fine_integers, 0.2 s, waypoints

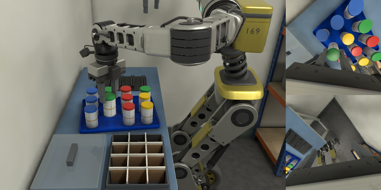R 331 -304 267, 0 0 -100, -34 -94 0, 110. L 396 328 112, 0 0 -100, -59 -81 0, 39. Base. Camera 191 1054 533, 11 -87 -48, -99 -13 1
33089,-30405,26739,30909,-5466,-29,11000,39624,32801,11214,-29842,9706,-54,3934,0,0,0

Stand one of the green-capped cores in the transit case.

33091,-30414,26717,30979,-5353,19,11000,39490,33792,14214,-29869,9738,-86,3416,-16,-1,3
